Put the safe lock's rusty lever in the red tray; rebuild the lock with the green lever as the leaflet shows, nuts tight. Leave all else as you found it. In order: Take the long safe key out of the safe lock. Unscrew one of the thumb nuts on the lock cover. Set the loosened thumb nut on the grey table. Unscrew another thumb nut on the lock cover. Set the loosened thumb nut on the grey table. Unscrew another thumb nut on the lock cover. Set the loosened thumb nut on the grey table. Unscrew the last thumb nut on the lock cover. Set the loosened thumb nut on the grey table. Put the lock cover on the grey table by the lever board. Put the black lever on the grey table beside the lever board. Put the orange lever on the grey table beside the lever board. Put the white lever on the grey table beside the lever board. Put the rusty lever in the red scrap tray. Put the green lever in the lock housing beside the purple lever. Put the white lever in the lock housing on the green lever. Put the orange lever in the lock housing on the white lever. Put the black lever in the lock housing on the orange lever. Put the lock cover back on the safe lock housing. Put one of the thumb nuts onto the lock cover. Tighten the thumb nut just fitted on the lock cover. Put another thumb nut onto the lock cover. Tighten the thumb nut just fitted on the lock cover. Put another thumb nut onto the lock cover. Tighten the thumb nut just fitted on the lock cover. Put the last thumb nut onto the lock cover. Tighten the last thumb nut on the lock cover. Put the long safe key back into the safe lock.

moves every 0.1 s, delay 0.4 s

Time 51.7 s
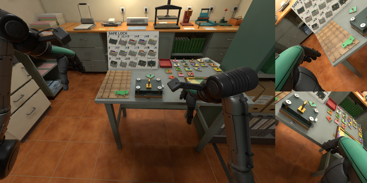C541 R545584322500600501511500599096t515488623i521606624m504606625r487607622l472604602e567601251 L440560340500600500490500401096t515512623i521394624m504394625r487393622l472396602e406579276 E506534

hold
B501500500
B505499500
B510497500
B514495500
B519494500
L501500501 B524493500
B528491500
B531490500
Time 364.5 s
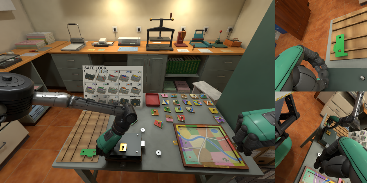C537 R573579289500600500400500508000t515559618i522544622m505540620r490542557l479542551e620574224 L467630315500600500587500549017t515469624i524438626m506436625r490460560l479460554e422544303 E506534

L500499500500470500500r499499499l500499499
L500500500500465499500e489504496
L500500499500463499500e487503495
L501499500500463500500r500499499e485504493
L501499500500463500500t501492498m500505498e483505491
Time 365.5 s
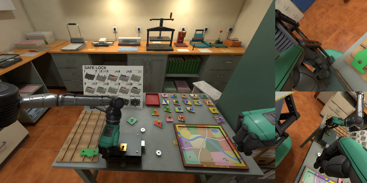C537 R573579289500600500400500508000t515559618i522544622m505540620r490542557l479542551e620574224 L468630315500600500509500600017t516469624i524438626m507436625r490457556l478459551e412548298 E506534

L501499500500463500500t499490497i498508497e475500481
L501499500501463499500e475498479
L501500500501464499500e476497478
L501499501500464500500
L501500501500463500500
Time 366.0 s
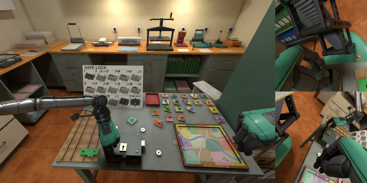C537 R573579289500600500400500508000t515559618i522544622m505540620r490542557l479542551e620574224 L467630315499600500444500583017t517469624i524437626m506437625r490457556l478458551e399548290 E506534

L501500501501463500500
L501499501501463499500
L500500501501463500500t498490497i499507498
L500500501501463500500e487492481
L500500501501465500500
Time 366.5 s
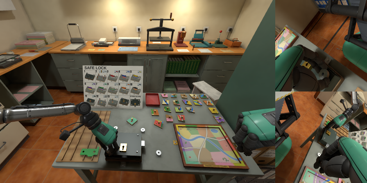C537 R573579289500600500400500508000t515559618i522544622m505540620r490542557l479542551e620574224 L467630315499600499405499530017t517469624i524438625m506438625r490457556l478458551e388546278 E506534

L500500501501467500500
L500500501501468500500
L500500501500468500500
L500500501500467500500
L500501502500465501500
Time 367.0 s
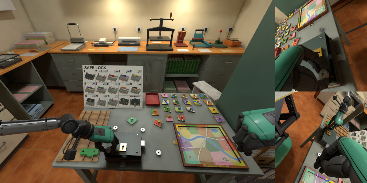C537 R573579289500600500400500508000t515559618i522544622m505540620r490542557l479542551e620574224 L467629315499600499406499466017t515470624i524438625m506438625r490457556l478458551e381543268 E506534

L500501502500464501500
L499500502501463500500
L499500502501462500500t501488497m501502499
L499500502501462500500
L500500502500463500500
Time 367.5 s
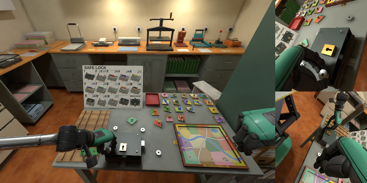C537 R573579289500600500400500508000t515559618i522544622m505540620r490542557l479542551e620574224 L467630315499600499442499418016t514470624i524439625m506438624r490457556l478458551e380548266 E506534

L500500502500463501500
L500500502500463501500e525517527
L499501501500463501500e527516526
L499500501499463501500
L499500501499469501500
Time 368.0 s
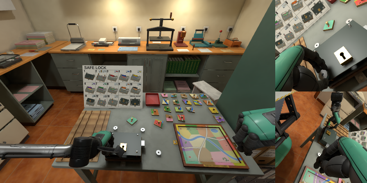C537 R573579289500600500400500508000t515559618i522544622m505540620r490542557l479542551e620574224 L467629315501600500507500400017t514470624i524439625m507438624r490457556l478458551e387556275 E506534

L499500500500477501500
L499500500500487501500t504488497m500502500
hold
hold
hold
